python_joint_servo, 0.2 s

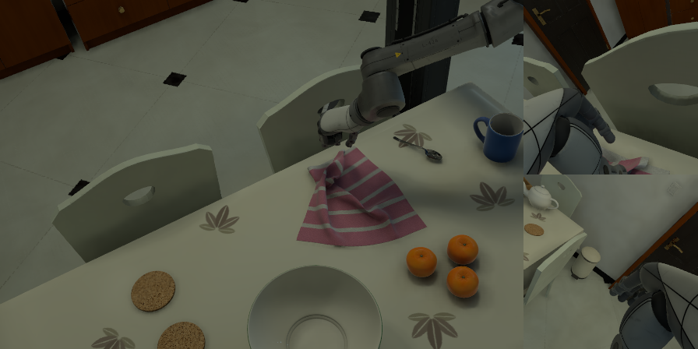R joints 111 31 -69 90 -103 93 -98, 552 103 401, 0 0 -100, 100 0 0, 104, tips 9 -10 133, 25 112 135, 7 113 135, -11 113 131. L joints 10 93 -30 115 109 -38 -25, 481 455 71, -11 -12 -99, -76 65 1, 18, tips 15 -27 134, 17 -75 136, 7 -47 80, -11 -43 71. Torso joints 666. Camera 956 1273 1057, -20 -63 -75, -89 45 -13
right.servo_j([1.941, 0.543, -1.205, 1.579, -1.793, 1.626, -1.704])
right.gripper.move(0.104)
right.move_thumb(0.009, -0.010, 0.133)
right.move_index(0.025, 0.112, 0.135)
right.move_middle(0.007, 0.113, 0.135)
right.move_ring(-0.011, 0.113, 0.131)
left.servo_j([0.178, 1.617, -0.524, 2.003, 1.898, -0.665, -0.438])
left.gripper.move(0.018)
left.move_thumb(0.015, -0.027, 0.134)
left.move_index(0.017, -0.075, 0.136)
left.move_middle(0.007, -0.047, 0.080)
left.move_ring(-0.011, -0.043, 0.071)
torso.move(0.666)

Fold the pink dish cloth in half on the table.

right.servo_j([1.941, 0.541, -1.205, 1.577, -1.793, 1.626, -1.704])
left.servo_j([0.192, 1.666, -0.558, 2.043, 1.767, -0.591, -0.198])
left.move_thumb(0.015, -0.026, 0.134)
